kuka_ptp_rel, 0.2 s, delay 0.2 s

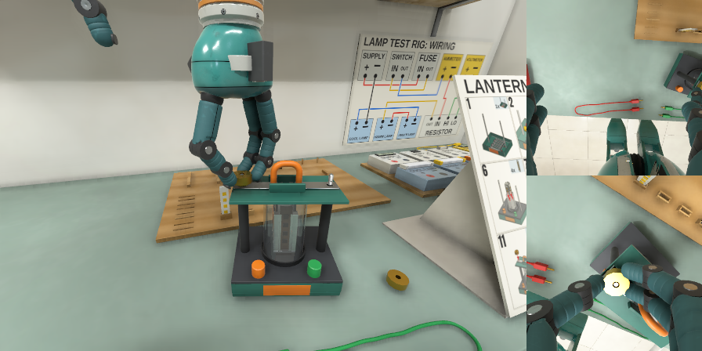R joints 121 42 -112 100 116 -61 126, 435 -63 976, 0 -1 -100, 53 -85 1, 16, tips 0 -17 145, 12 15 146, -12 17 147. L joints 103 53 -66 92 -75 102 -27, 461 129 1123, 0 0 -100, 0 -100 0, 126, tips 0 75 145, 12 -74 147, -12 -74 147. Torso joints 486. Base. Head -16 24. Camera 197 -25 1077, 88 -25 -41, -27 -96 0

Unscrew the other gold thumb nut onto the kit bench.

R: PTP_REL {A1 -1.96, A2 1.22, A3 3.40, A4 0.63, A5 -2.32, A6 -2.42, A7 -24.23}
R: GRIP(0.8)
R: SET_thumb({thumb_x 0.0, thumb_y 1.0, thumb_z 0.2})
R: SET_index({index_x 0.0, index_y -1.0, index_z 0.1})
L: PTP_REL {A1 0.34, A2 0.23, A3 0.18, A4 0.27, A5 0.09, A6 0.14, A7 0.20}
SET_torso({t1 -1.2})
